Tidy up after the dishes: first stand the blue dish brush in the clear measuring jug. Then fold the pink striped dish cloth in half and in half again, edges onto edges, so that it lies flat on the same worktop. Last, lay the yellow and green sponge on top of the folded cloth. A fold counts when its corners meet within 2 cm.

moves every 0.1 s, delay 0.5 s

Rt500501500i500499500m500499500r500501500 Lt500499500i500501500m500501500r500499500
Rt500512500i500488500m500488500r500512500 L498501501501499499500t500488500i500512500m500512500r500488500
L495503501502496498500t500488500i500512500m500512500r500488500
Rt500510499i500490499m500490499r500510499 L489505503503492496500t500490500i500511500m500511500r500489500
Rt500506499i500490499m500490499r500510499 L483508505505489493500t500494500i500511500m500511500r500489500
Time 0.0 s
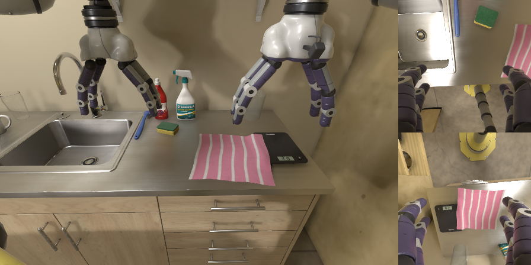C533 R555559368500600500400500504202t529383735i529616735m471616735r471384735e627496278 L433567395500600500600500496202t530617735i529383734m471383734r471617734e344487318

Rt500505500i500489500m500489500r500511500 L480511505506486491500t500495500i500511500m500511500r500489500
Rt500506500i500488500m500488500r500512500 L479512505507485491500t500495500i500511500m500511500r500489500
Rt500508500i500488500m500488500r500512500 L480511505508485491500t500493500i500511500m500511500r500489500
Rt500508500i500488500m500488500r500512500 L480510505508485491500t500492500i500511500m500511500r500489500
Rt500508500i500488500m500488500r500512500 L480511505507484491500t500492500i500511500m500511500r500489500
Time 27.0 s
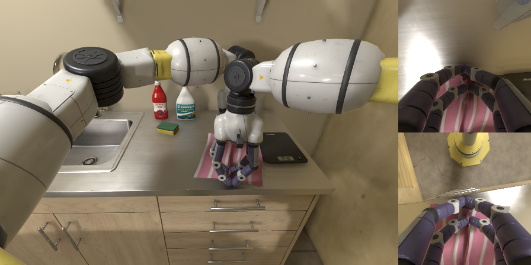C533 R528619368499599488401500512000t529493735i529511736m471523732r471499731e615523297 L536618438501599512600500493000t530508736i529490736m471498732r471523732e433535369

R500485500 L501485500
R502478500 L502478500
R507472500500499500500 L505473500500499499500
R513469500500497499500 L508469501500499498500
R522467500499496498500 L514467500500498496500
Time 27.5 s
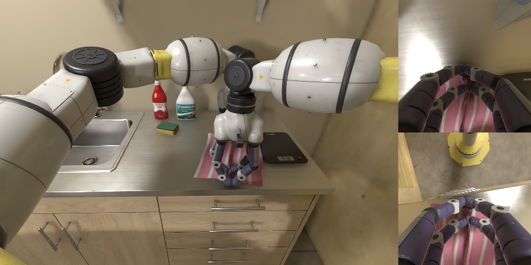C533 R528618368499599488401500512000t529493735i529511736m471523732r471499731e615522297 L536618438501599512600500493000t530508736i529489736m471498732r471523732e433534369

R527467500499496497500 L518467500500497495500
R530466500499495497500 L519467501501497495500
R531466500499495497500 L519467501501497495500
R528468500499495496500 L518469500500497495500
R524474499499496496500 L516474500500497495500
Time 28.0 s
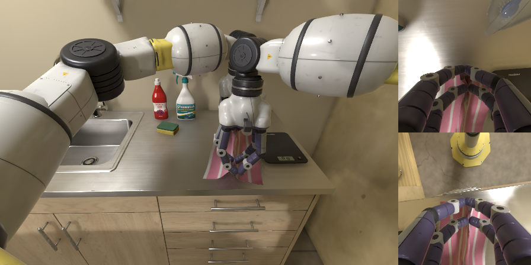C533 R533604368500599488400501509000t529493735i529511736m471523732r471499731e616517295 L539604438504599512600497494000t530508736i529489736m471498732r471523732e435530367

R518482500 L511482501
R511489500499499498500 L507489501501499498500
R505495500 L503495501
L500499501
hold
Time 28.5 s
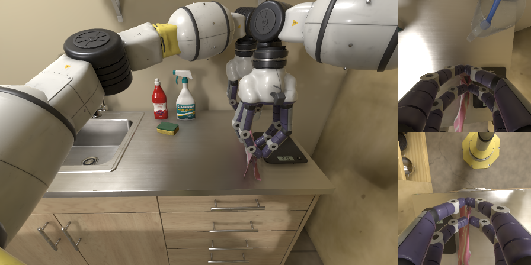C533 R548586368505599488400506500000t529493735i529511736m471523732r471499731e620509289 L549587439512599512599488500000t530508736i529489736m471498732r471523732e441525364

hold
hold
hold
hold
hold
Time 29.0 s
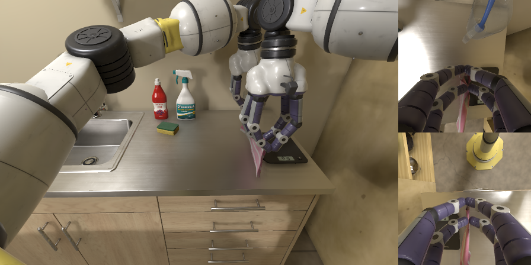C533 R553582368507599487400507499000t529493735i529511736m471523732r471499731e621507287 L552582439515598513599485501000t530508736i529489736m471498732r471523732e444523363

hold
hold
hold
hold
hold
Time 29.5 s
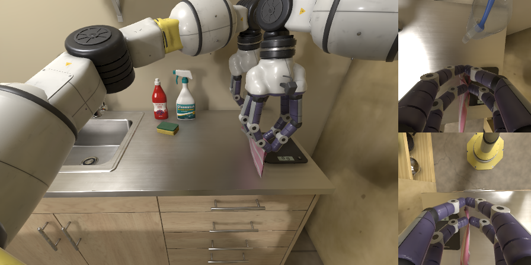C533 R553582368508599487400508499000t529493735i529511736m471523732r471499731e621507288 L552583439515598513599485501000t530508736i529489736m471498732r471523732e443523363

hold
hold
hold
hold
hold
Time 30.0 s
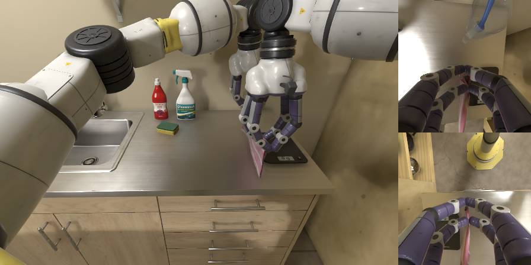C533 R553582368508599487400508499000t529493735i529511736m471523732r471499731e621507288 L552583439515598513599485501000t530508736i529489736m471498732r471523732e443523363

R499501500 L499500500
R496503500 L496503500500500499500
R492507500 L492507500
R484514500500499499500 L484514500499500498500
R478520500500499498500 L478520500499500497500
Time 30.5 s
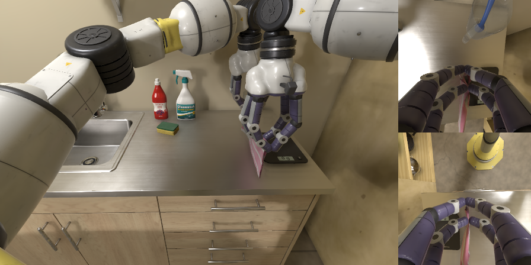C533 R553582368508599487400508499000t529493735i529511736m471523732r471499731e621507288 L552583439515598513599485501000t530508736i529489736m471498732r471523732e443523363

R472523500500500498500 L471523501500500496500e453508511
R468523499 L466523500499500496500e451507509
R465522499 L464521499
R464521500 L464521500
R466522500 L465523501
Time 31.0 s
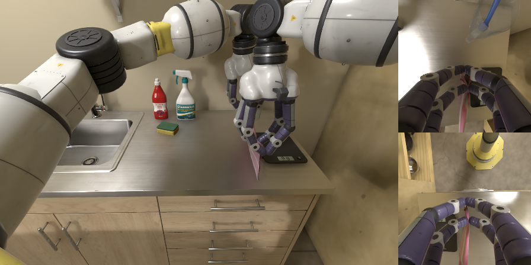C533 R548586368509599487400508498000t529493735i529511736m471523732r471499731e618508289 L547587439516598513599484501000t530508736i529489736m471498732r471523732e437524365

R468524500501500500500 L467524501
R469525499 L468525500
R468525499 L469525499
R472522500 L472521500
R478518500 L477517500
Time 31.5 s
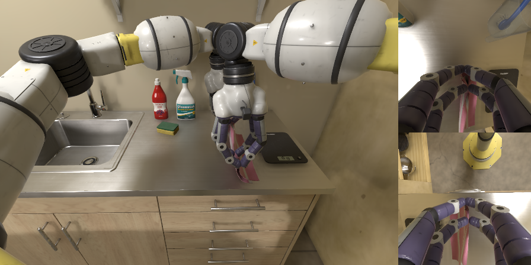C533 R530598367510599487401510498000t529493735i529511736m471523732r471499731e607512295 L529599439520597514598480501000t530508736i529489736m471498732r471523733e412528369

R482514499 L480515500
R484512499 L484513500
R488509500 L489508500
R493506500 L493505500
hold
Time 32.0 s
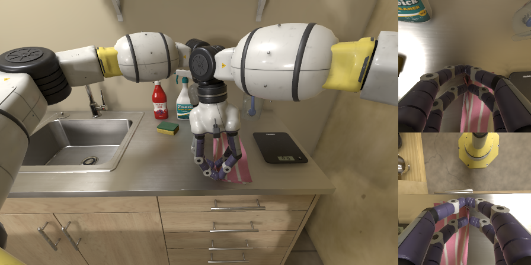C533 R514611367511599487401511498000t529493735i529511736m471523732r471499731e595519300 L513611439520597513598479501000t530508736i529489736m471498732r471523733e395534369

hold
hold
L500500500
Rt500524487i500464481m500476490r500522488
Rt500515492i500474487m500481494r500513493
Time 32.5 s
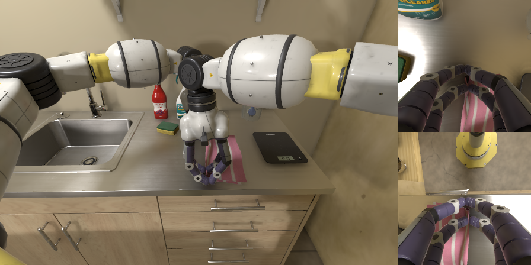C533 R508616367511599487401511498000t529493735i529511736m471523732r471499731e589522302 L506616438520597513598479501000t530508736i529489736m471498732r471523733e387537369

Rt500498497i500495495m500491499r500494500
Rt500488499i500510498m500499502r500480503
Rt500487500i500512500m500502503r500479504
Rr500484503
Ri500505501m500502501r500494501
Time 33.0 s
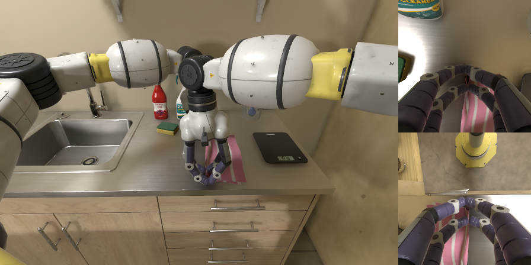C533 R508616367510599488401510498000t529493735i529511736m471523732r471499731e589522302 L506616438520597513598480501000t530508736i529489736m471498732r471523733e387537369

Rr500499500
R499500500t500494500i500506500m500505500r500496500
R498496500500499500500t500483500i500517500m500517500r500484500
R497491500500498500500t500474500i500528500m500528500r500473500
R495483500500496501500t500477500i500524500m500524500r500476500
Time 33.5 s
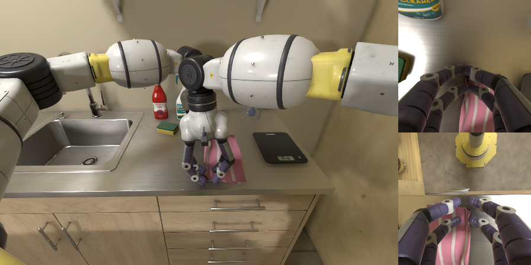C533 R508616367510599488401510498018t529478735i529522735m471523735r471476735e589522302 L506616438520597513598480501000t530508736i529489736m471498732r471523733e387537369

R494477500501493502500r500486500
R500479503502488503500
R507484505502484504500
R514491506502482505500
R517496506503482505500
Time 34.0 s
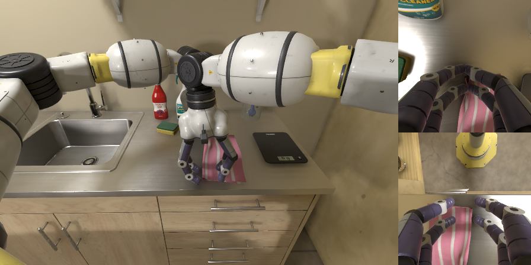C533 R507613367510599488401510496063t529455735i529544735m471544735r471456735e589521302 L506616438520597513598480501000t530508736i529489736m471498732r471523733e387537369

R517498506503482505500
R517498506502482505500
R517498507502483504500
R517499506502483504500
R517500506502483505500
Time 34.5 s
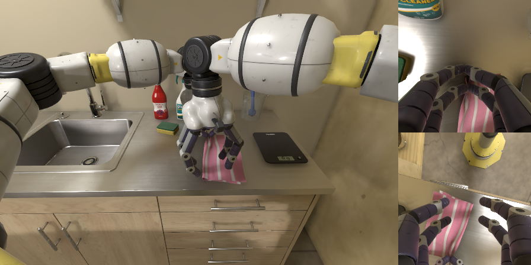C533 R509605369506600494405504470080t529447735i529553735m471553735r471448735e594518300 L506617438520597513598480501000t530508736i529489736m471498732r471523733e387537369

R518501507503482505500
R517503507503483504500
R516504507502483504500
R515504507502482505500
R517506507502483505500
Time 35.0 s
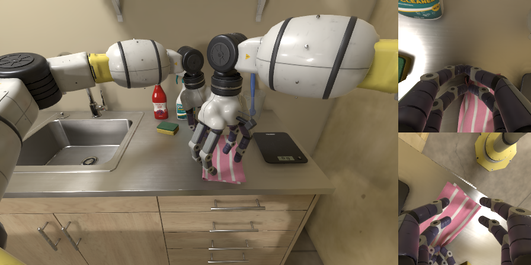C533 R518604373499600500421499439081t529447735i529553735m471553735r471447735e609521298 L506616438520597513598480501000t530508736i529489736m471498732r471523733e387538369

R517507507503483505500
R516508507503482504500
R516509508503482504500
R515510508502483505500 Le500496499
R515509507502484505500
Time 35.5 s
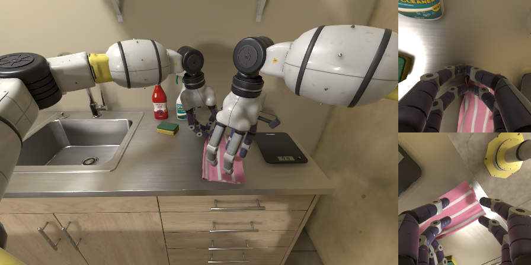C533 R526606377489599502446496416081t529447735i529553735m471553735r471447735e622528297 L506616438520597513598480501000t530508736i529489736m471498732r471523733e387537369

R514508506503485504500
R510506505503488503500
R506504503501493502500
R503501502500497500500
hold
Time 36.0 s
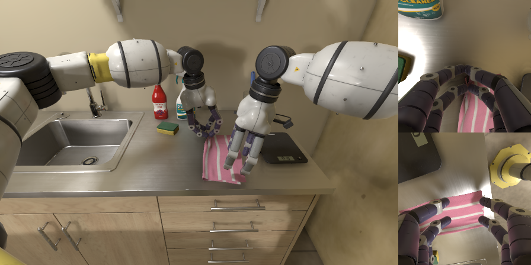C533 R535610381480598501478497403081t529447735i529553735m471553735r471447735e633537295 L506617438520597513598480501000t530508736i529489736m471498732r471523733e387537369

hold
hold
R499505500
R497510499
R497513499
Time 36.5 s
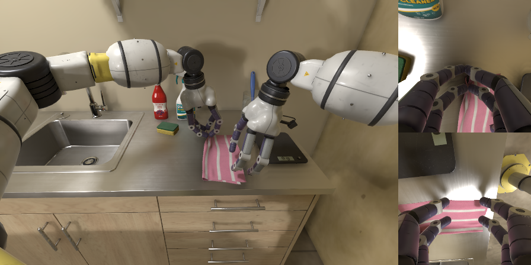C533 R538612383475597500494499400081t529447735i529553735m471553735r471447735e637543295 L506617438520597513598480501000t530508736i529489736m471498732r471523733e387537369

R498511500
R497506500
R495502500
R493502499500502501500
R492502497500503501500
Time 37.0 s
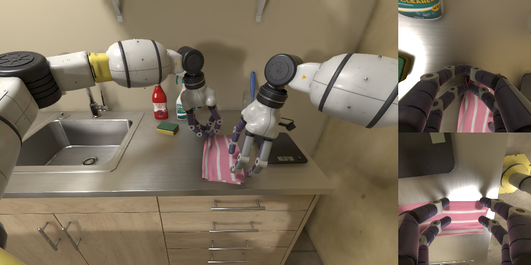C533 R538615382476597500494499400081t529447735i529553735m471553735r471447735e636544295 L506617438520597513598480501000t530508736i529489736m471498732r471523733e387537369

R492502496500503500500
R492502496500504500500
R494502497500504501500
R496502497i500501500
R498502499500501501500
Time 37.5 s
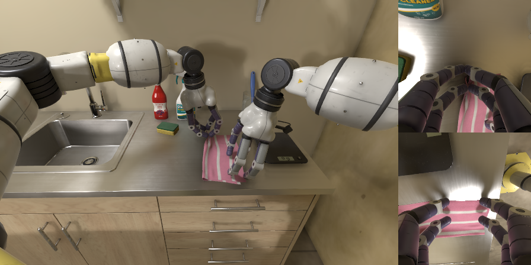C533 R535617382476597501492499400080t530447735i529553735m471553735r471447735e636545295 L506617438520597513598480501000t530508736i529489736m471498732r471523733e387537369

hold
hold
Ri500502501
Lt500475487r500474489
R499502499t500501500 Lt500484491i500526486m500514492r500480493
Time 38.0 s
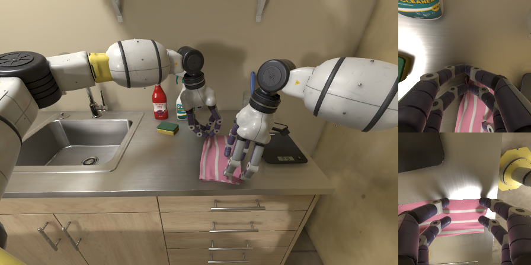C533 R532617381477597503487500401079t530447735i529552734m471553735r471447735e635544296 L506617438520597513598480501000t530508736i529489736m471498732r471523733e387537369

R498502499500501501500 Lt500501496i500505494m500494499r500491498
R496502498500502501500t500501500i500503501 Lt500513499i500490498m500481503r500499502
R496502498500503500500t500501499 Lt500513500i500488500m500480503r500502502
R496502498 Lm500484503
R497502499500501501500t500506500i500495501m500493500r500506500 L500499500t500506501i500492501r500505501
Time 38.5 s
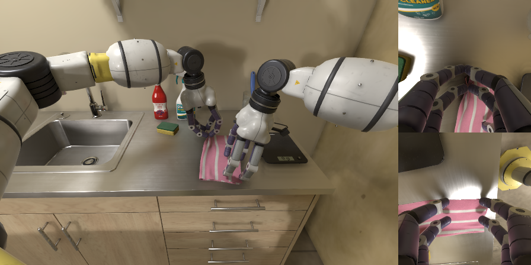C533 R532617381477597503486500401080t530447735i529552734m471553735r471447735e635544295 L506617438520597513598480501000t530508735i529489736m471498732r471523733e387537369

R499500500500501501500t500511501i500488500m500487500r500512500 L499496500t500515500i500483500m500485500r500515500
R500498500t500511501i500488500m500487500r500512500 L497491500t500526500i500473500m500476500r500526500
R500493500t500511500i500487500m500489500r500512500 L492483500t500529500i500466500m500467500r500534500
R500488500t500509498i500488497m500487497r500512497 L488476501500501500500t500533500i500465500m500465500r500535500
R500485500t500517495i500476493m500475492r500524493 L481473502501503502500r500524500
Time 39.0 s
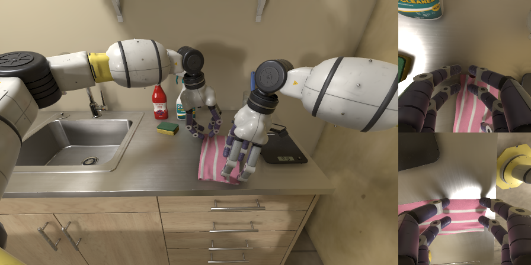C533 R531617380477597503483499401078t530448734i529552735m471553735r471448735e635543296 L506617438520597513598480501018t530523734i529479735m471476735r471522734e387537369

R499484501t500520494i500472491m500471490r500528491 L473475505501505504500
R497484505500499498500t500495502i500507503m500508503r500493503 L464480509501508506500
R494486510499499497500i500517506 L456485512501512508500m500499500e487492494
R488492518499498494500 L450488514501513509500e485492493
R484498525499497491500 L451492513501512508500e485495494
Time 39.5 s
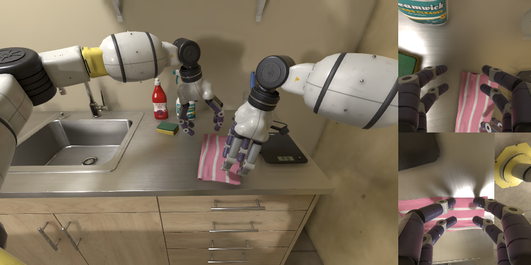C533 R530614380476597504483499402041t530466734i529533733m471532733r471467733e635542295 L502608438520597513598480500103t530564735i529436735m471436735r471564735e385534368

R481500529499496489500 L456498512502511508500
R481501529500497489500 L460504511502508507500
R483501527501497490500 L469511507501505505500
R486501523501498491500 L475516505500503503500
R489501517501498493500 L483515504500501502500
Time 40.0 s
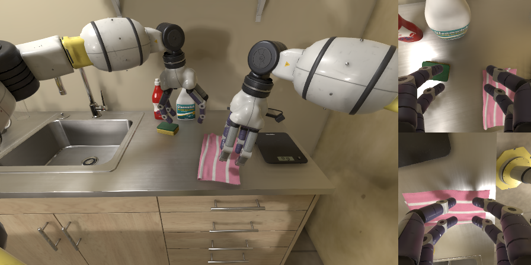C533 R527607385481598502485499401044t530465734i529534734m471534734r471466734e626538298 L480599443511599513598491480116t530571735i529429735m471429735r471571735e377530364

R493501511502499495500 L489510503501501502500
hold
R500499501
L500500500
hold
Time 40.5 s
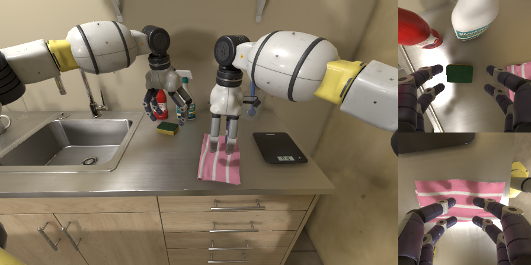C533 R520607399497600497491497400045t530465735i529535735m471535735r471465735e594536306 L462603448505599513595499468116t530571735i529429735m471429735r471571735e368532362

hold
hold
R505501504500500502500t500490500i500511500m500511500r500490500
R510503508500500504500
R519505515501499506500i500508500m500508500
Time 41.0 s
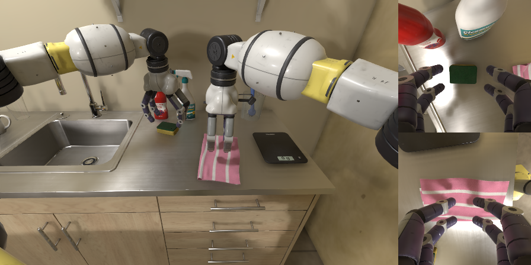C533 R518607401500600499491499400045t530465735i529535735m471535735r471465735e587535307 L460605448504599514595501468116t530571735i529429735m471429735r471571735e366533361

R524506520501499509500
R528506522501500511500
R530508523501500511500
R527510522502500510500
R523512519502500508500
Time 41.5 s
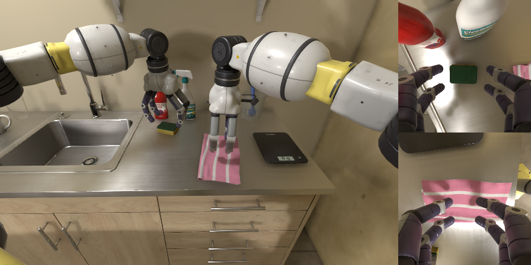C533 R521608403497600499492499400063t530456735i529544735m471544735r471457735e589536307 L460605448504599514595501468116t530571735i529429735m471429735r471571735e366533361

R514514511501500504500
R505516505
R499513501501500500500
R499508500
R497505500
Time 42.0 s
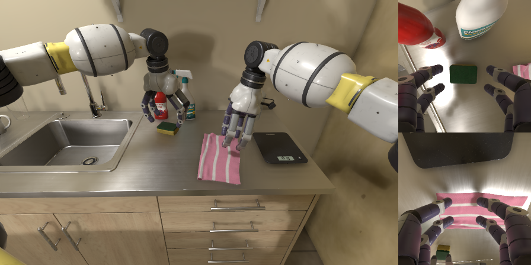C533 R534612415478598500493498400065t530455735i529545735m471545735r471455735e599544307 L460605448504599514595501468116t530571735i529429735m471429735r471571735e366533361

R494505501
R491505503500498500500
R488505504500497501500
R486505505500496501500
R488505505500496501500t500498501
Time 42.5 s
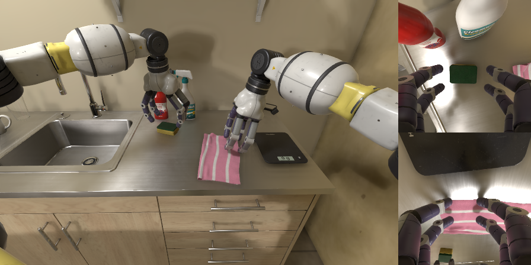C533 R537617417476597501493499400064t530455734i529545734m471545735r471455735e601549308 L460605448504599514595501468116t530571735i529429735m471429735r471571735e366533362

R489505504500497501500
R491505504500498501500
Rt499496502
hold
R498505500500499501500
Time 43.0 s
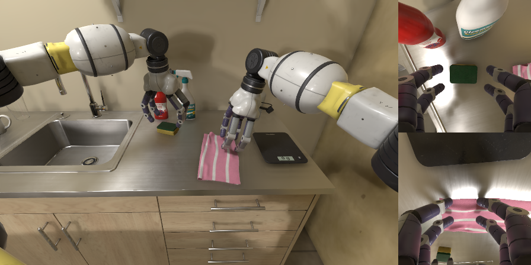C533 R532617419476597500498499400064t530456734i529545734m471545735r471455735e594549309 L460605448504599514595501468116t530571735i529429735m471429735r471571735e366533361

Rt500495501
Rt500495501
R498505500t500504501i500494501m500495500r500505500
R498502500t500505500i500490500
R498498500t500506500i500495500m500495500r500505500
